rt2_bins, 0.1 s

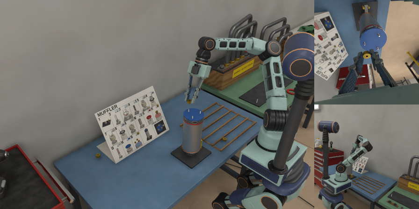R 391 230 364, -7 42 -91, -98 -17 0, 24. Base. Camera -362 1169 1144, 60 -56 -57, -69 -73 0

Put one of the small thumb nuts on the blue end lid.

0 128 127 121 128 128 128 231 128 128 128
